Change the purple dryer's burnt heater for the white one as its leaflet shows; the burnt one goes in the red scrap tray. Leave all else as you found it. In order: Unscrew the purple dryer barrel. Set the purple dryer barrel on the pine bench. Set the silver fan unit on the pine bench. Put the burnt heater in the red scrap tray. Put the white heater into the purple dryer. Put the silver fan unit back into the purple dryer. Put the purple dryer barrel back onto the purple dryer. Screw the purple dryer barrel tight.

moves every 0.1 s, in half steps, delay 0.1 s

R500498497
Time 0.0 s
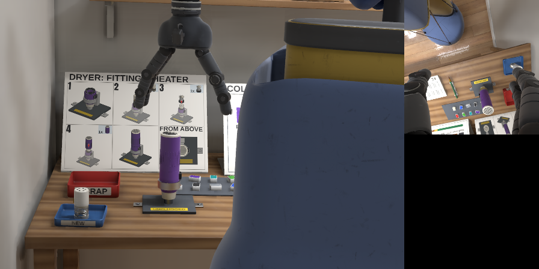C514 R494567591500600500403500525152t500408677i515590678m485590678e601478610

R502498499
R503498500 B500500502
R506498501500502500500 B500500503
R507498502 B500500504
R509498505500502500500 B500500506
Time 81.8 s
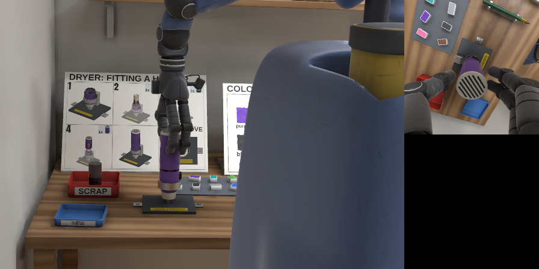C514 R487603647501600500547499412060t500458677i515540678m485540678e590476643

R499496496501398502500e490470469
R500498497500398500500
R499498496500398500500e486472470
R497498497500398500500
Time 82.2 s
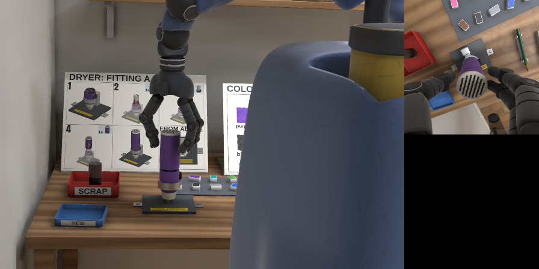C514 R487603647500600500595500469060t500458677i515540678m485540678e587469636

R499498496500398500500e485472466
R500498497498400501500
R500496497498400501500t500502500i500498500m500499501
R499496498500414500500t500510500i500490500m500491501e485478469
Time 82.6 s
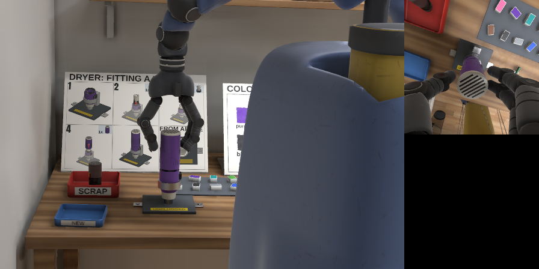C514 R487603647500600500590500543060t500458677i515540678m485540678e584462628

R499498498501436502500t500512500i500488500m500488501
R499498496501464502500t500504499i500496499m500497499
R500498497500486500500t500502500i500499500m500498500
Rt500505499i500496499m500496499
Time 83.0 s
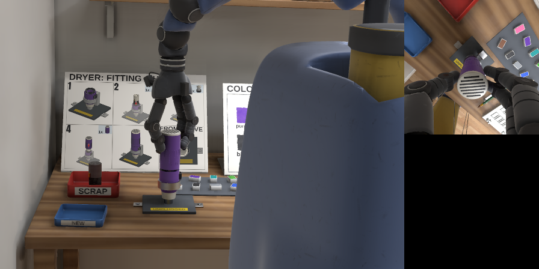C514 R487603647500600500566500575044t500466677i515532678m485532678e582458623

Rt500514497i500489498m500488498
Rt500523493i500482495m500482495
Rt500526491i500480494m500480494
R499496498500502500500t500522492i500483495m500484495
R499496498500516500500t500520494i500484496m500485496
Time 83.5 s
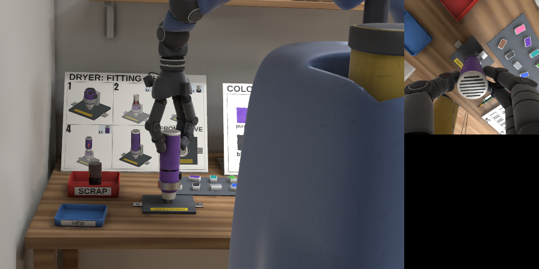C514 R487603647500600500566500575039t500469677i515530678m485529678e582458622

R499496498500534500500t500518494i500486496m500487496
R499496498500560500500t500517495i500487497m500487497e506516523
R499498498500584500500t500516495m500488497
R499498498502598499500i500488497
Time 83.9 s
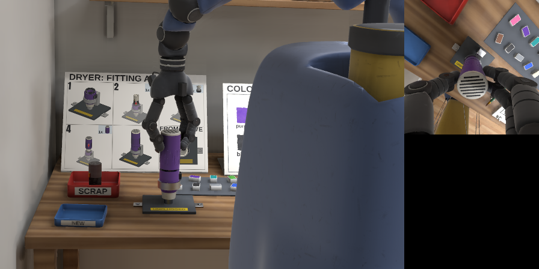C514 R487603647500600500583500556039t500468677i515530678m485529678e583460625

R499496498502602499500t500515495m500489497
R499498498500604500500e510534538
R499498498500604500500t500515496i500489497
R500496497500602500500
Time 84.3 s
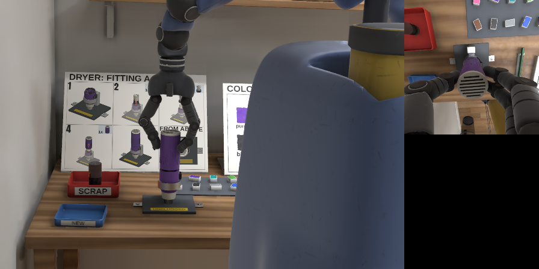C514 R486603647500600500600500495039t500468677i515530678m485529678e587466633

R500498497500600500500e509536534
R500498497500600500500
R500496497500600497500
R500498497499600498500e503534529
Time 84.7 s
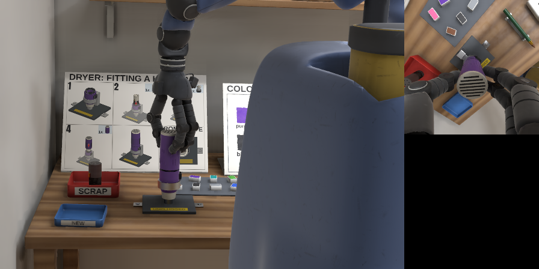C514 R486603647499600500561500421039t500468677i515530678m485529678e590474641

R500498497500600500500
R502496496500600500500
R499498496499602498500e502534524
R499498496499602498500
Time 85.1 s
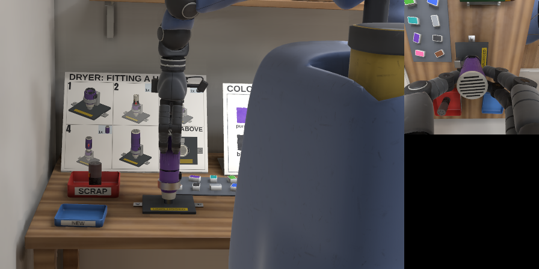C514 R487603647499600500491500400039t500468677i515530678m485529678e592481647

R501496494500600497500
R501498494500600500500e501534523
R501498494500600500500
R501496494500600500500
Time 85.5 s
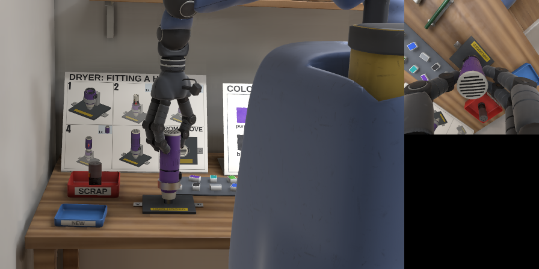C514 R487604647500600500425500434039t500468677i515530678m485529678e593487651

R498498494499598498500e500532518
R498498494500598500500
R498498494500598500500t500514496m500490498e497528515
R498498494500596500500t500512497i500491498m500492498
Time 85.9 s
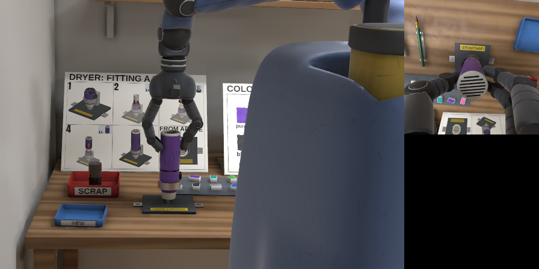C514 R487604647500600500400500502039t500468677i515530678m485529678e593494655

R496498495500580500500t500505499i500496499m500496499e497510505
R496498495500560500500t500499500i500501500m500501500
R496498495500534500500t500498500i500502500m500502500e498502501
R497498497t500497500i500503500m500503500
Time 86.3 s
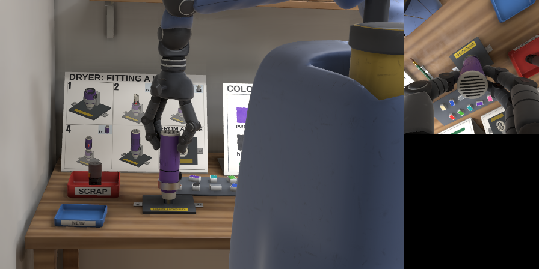C514 R487604647500600500418500558041t500467677i515531678m485530678e593496657

R497498497500486500500t500496500i500504500m500504500
R500498497500462500500t500492500i500508500m500509500
R500498497500436500500i500507500
R500498497500414500500t500496500e499478486
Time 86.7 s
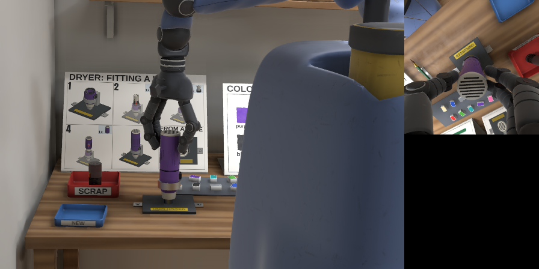C514 R487604647500600500417500555048t500463677i515534678m485534678e593495656

R499498498500404500500
R499496498500402500500e496472483
R499498498500402500500
R499498498500402500500
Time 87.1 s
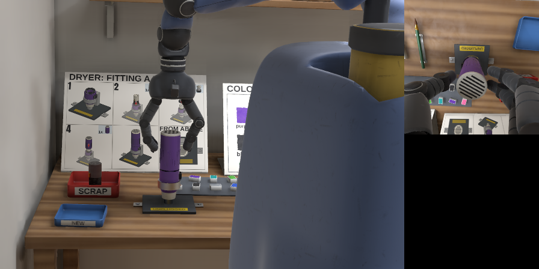C514 R487604647500600500401500486059t500458677i515540678m485540678e593490653

R499498498500402500500e496474483
R499496498501402502500
R499496498501400502500e494470477
R499498498500398500500
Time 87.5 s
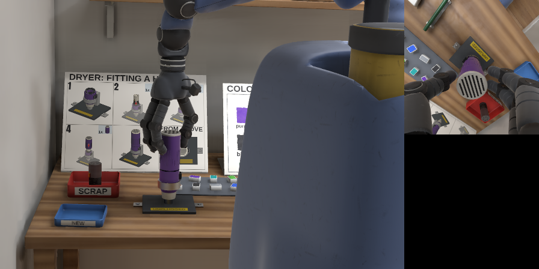C514 R487604647500600500429500429060t500458677i515540678m485541678e592483649

R499496498500398500500e490470475
R499498498500398500500
R497496497501398502500e491470474
R497498497501400502500
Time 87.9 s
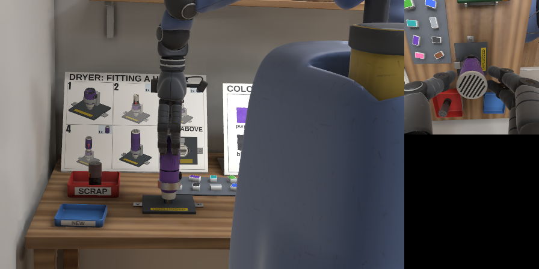C514 R487603647500600500497500400060t500458677i515540678m485541678e590476643

R497498497500400500500e487472472
R497498497500398500500
R497496497500398500500e488470469
R500498497500400500500
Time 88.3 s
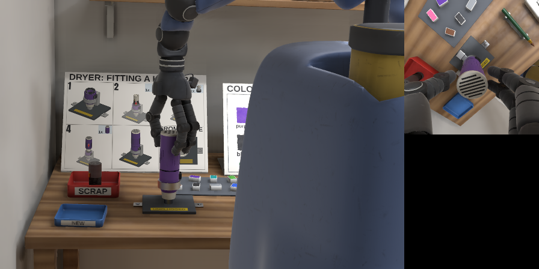C514 R486603647500600500574500432060t500458677i515540678m485541678e587469636

R499498496500400500500e486472467
R499498496500398503500
R499498496500398503500e485472466
R500498497500400500500
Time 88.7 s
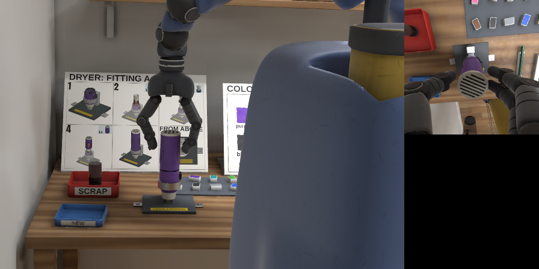C514 R486603647500600500600500492060t500458677i515540678m485541678e584463629

R500496497500400500500t500502500i500498500m500498500
R500498497500414500500t500511500i500490500m500490500e493494488
R499496498501436502500t500505499i500497499m500497499e502506506
R500498500500464500500i500499500m500499500
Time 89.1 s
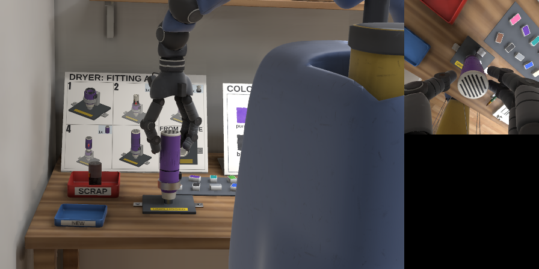C514 R486603647500600500574500567055t500461677i515538678m485538678e581458622

R499498498500486500500t500505500i500495500m500495500
Rt500505500i500496500m500495500
Ri500495500
Ri500499500
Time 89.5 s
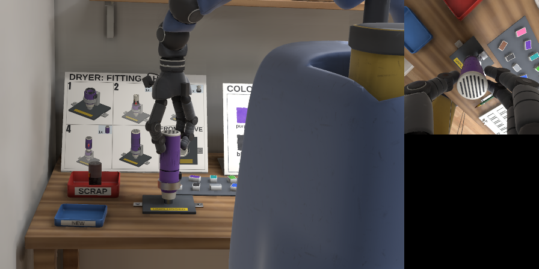C514 R486603647500600500562500578043t500467677i515532678m485533678e581458622

Rt500511497i500491498m500492498
Rt500520493i500485496m500485496
R499498496500514500500t500523492i500483495m500483495
R497496497500534500500
R499496498500562500500t500520494
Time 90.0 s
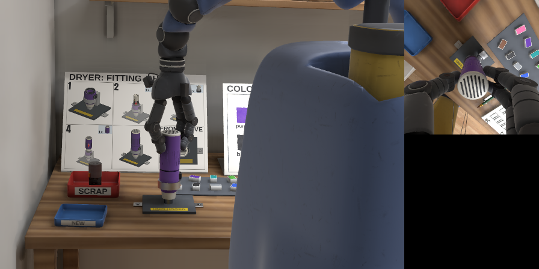C514 R486604647500600500568500573039t500469676i515531678m485531678e582458623

R497496497500586500500i500485496m500485496
R497496497500598500500t500519494m500486496
R497496497500600500500t500518494i500486496e510532538
R497496497500600500500
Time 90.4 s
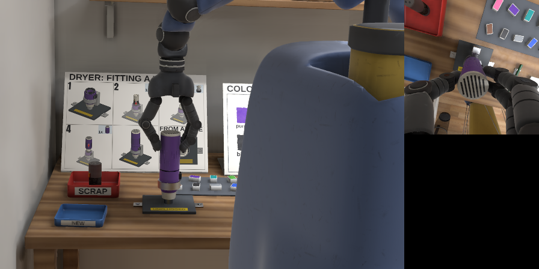C514 R486604647500600500598500518039t500469676i515530678m485530678e585464630

R497498497500602500500m500487497
R497496497500602500500t500517495e507536533
R497496497499602498500
R497498497499602498500
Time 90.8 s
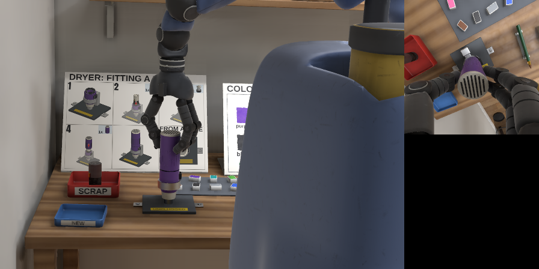C514 R486604647500600500589500454039t500469676i515531678m485531678e588470637

R497498497500600500500e504534530
R496496495502600499500i500487497m500488497
R496496495502602499500t500516495
R496498495500602500500i500488497e506538529
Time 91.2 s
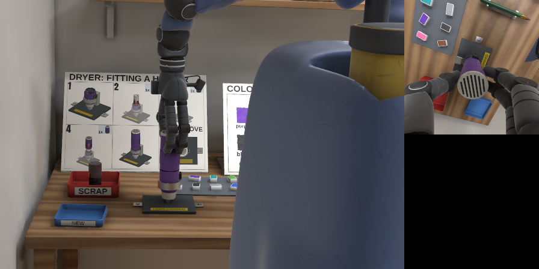C514 R486604648500600500524500403039t500469677i515530678m485530678e590477644

R497496497500602500500m500489497
R496496495500600500500t500516495e503536526
R496498495500598500500
R496498495500598500500e502532522
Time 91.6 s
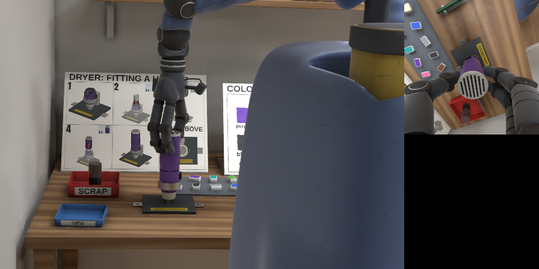C514 R487604648500600500451500413039t500469677i515530678m485530678e592485649

R495496497500598500500
R495498497500598500500e502530519
R496498498500596500500
R497496497500596500500
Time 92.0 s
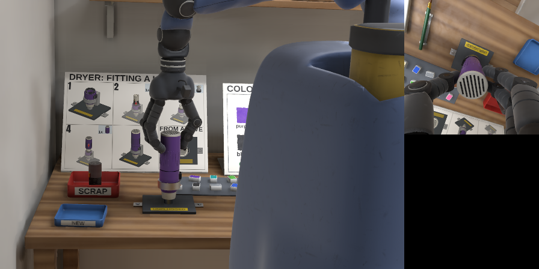C514 R487604647500600500405500468039t500468677i515530678m485530678e592491654

R496498495500598500500e502530519
R495498497500600500500
R495496497500588500500t500509498i500494499m500495499e499512506
R496498498500568500500t500501500i500501500m500500501e500502500
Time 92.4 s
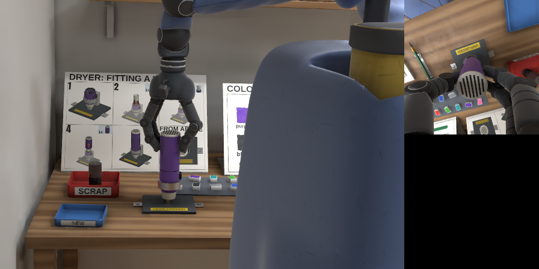C514 R487604647500600500408500539039t500468677i515529678m485529678e593497657

R497498497500542500500t500499500i500502500m500502500
R497498497501518502500t500498500i500503500m500503500
R497498497501494502500t500497500i500504500m500504500
R497498497500470500500t500493500i500508500m500508500
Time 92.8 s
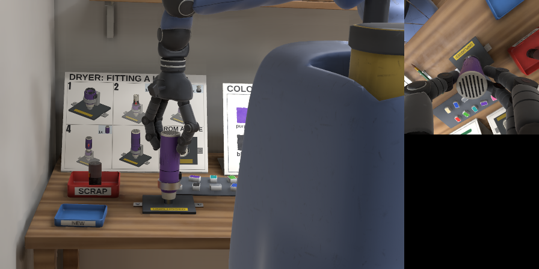C514 R487604647500600500421500561044t500465677i515532678m485532678e593497657

R497498497500444500500t500491499i500508500m500508500e495486491
R499498498500420500500t500494500
R499496498500406500500t500498500e496476485
R499498498500402500500
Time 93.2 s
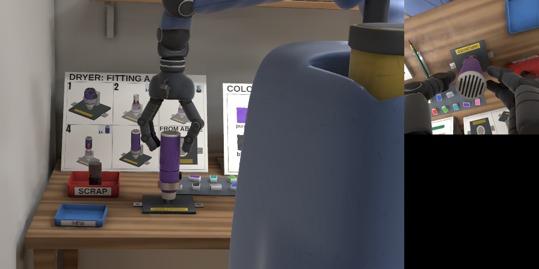C514 R487604647500600500404500528060t500457677i515539678m485539678e593494656

R497498497501402502500e496472483
R499498498501400502500
R499496498500400500500
R500498497500400500500e492474481
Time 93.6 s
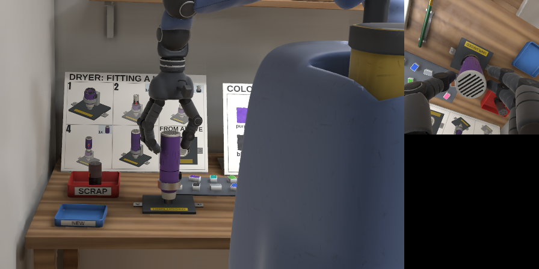C514 R487604647500600500415500447060t500458677i515540678m485540678e592488652

R497498497500400500500
R497496497501400502500
R499498498501400502500e492472478
R499498498500400500500
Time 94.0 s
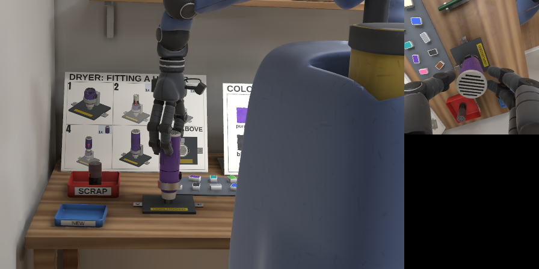C514 R486604647500600500465500407060t500458677i515540678m485540678e591482647

R497498497500400500500e489470473
R497498497500400500500
R497496497501400502500
R497496497501400502500e490470472
